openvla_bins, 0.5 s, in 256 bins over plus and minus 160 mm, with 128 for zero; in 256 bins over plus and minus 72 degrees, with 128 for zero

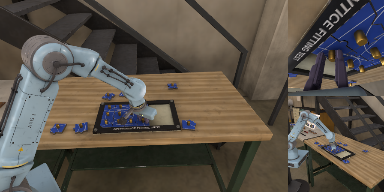R -11 104 855, 16 68 71, -85 -28 45, 21. Base. Camera 594, -3 -83 -56

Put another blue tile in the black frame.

126 116 121 128 128 128 103 128 128 128
